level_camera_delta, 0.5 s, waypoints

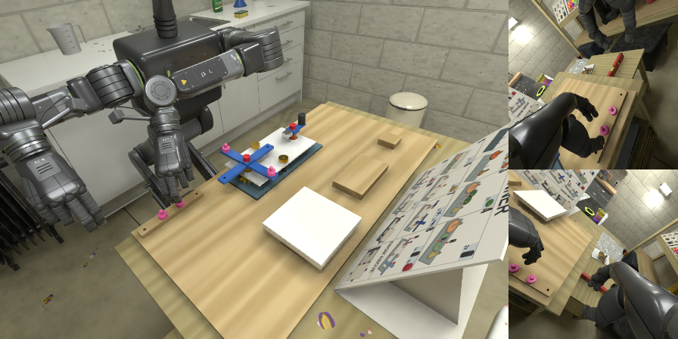R -344 380 348, 0 100 0, 72 0 -69, 35, tips 15 22 124, 24 72 126, 6 72 125, -9 40 66, -22 39 59. L -223 446 474, 0 100 0, -20 0 98, 35, tips 15 -21 124, 23 -72 125, 6 -71 125, -10 -40 66, -21 -39 59. Base. Camera 519, -5 64 77, 100 8 0

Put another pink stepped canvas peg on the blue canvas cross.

R500500500t500500500i500500500m500500500r500500499l500500499 L501534500500500500501t500500500i500500500m500500500r500500500l500500500 B500500500
